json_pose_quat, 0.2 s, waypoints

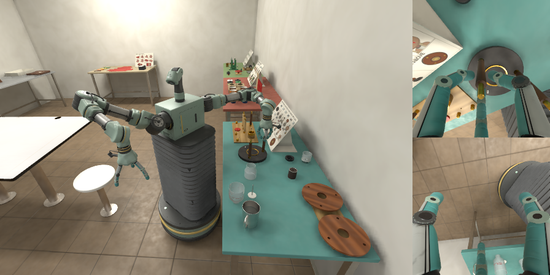R 172 -471 219, 0 0 -100, 0 100 0, 142, tips 0 -82 147, 71 41 147, -71 41 147. L 436 394 140, 0 0 -100, 56 -83 0, 29, tips 0 23 147, 20 -11 146, -20 -11 147. Base. Camera 981 -751 867, -61 62 -50, 73 68 -4
{"right": {"position": [0.172, -0.471, 0.219], "rotation": [0.001, 0.000, -1.000, 0.001], "gripper": 0.142, "thumb": [0.000, -0.082, 0.147], "index": [0.071, 0.041, 0.147], "middle": [-0.071, 0.041, 0.147]}, "left": {"position": [0.436, 0.394, 0.140], "rotation": [0.000, -0.956, -0.292, -0.001], "gripper": 0.029, "thumb": [0.000, 0.023, 0.147], "index": [0.020, -0.011, 0.146], "middle": [-0.020, -0.011, 0.147]}, "base": [0.000, 0.000, 0.000]}

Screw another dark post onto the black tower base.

{"right": {"rotation": [0.001, 0.000, -1.000, 0.000]}, "left": {"position": [0.436, 0.393, 0.140], "rotation": [0.001, -0.821, -0.571, -0.001], "index": [0.019, -0.011, 0.146], "middle": [-0.019, -0.011, 0.146]}}
